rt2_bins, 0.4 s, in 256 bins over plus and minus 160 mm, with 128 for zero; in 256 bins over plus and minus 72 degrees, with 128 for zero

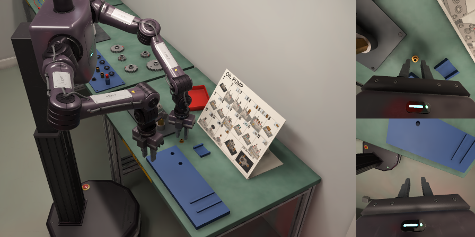R 373 -346 171, 0 1 -100, 82 -58 0, 29. L 498 -60 17, 0 0 -100, 94 -35 0, 28. Base. Camera 490 -1447 1256, 0 77 -63, 100 0 0

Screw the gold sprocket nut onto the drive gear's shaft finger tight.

0 128 128 128 128 128 128 187 128 129 124 127 129 129 190 128 128 128
